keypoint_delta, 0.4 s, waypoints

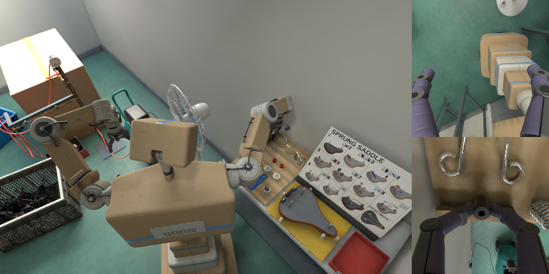R 324 1150 931, 0 100 0, -76 0 -64, 16, tips 0 -15 146, 0 18 146. L -454 939 719, 0 100 0, 99 0 13, 126, tips 0 75 146, 0 -74 147. Base. Camera 1203, -5 77 63, 100 7 0

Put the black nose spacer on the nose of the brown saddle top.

R507458475488500491511500510t500506498i500489496 L500500500 B500500500
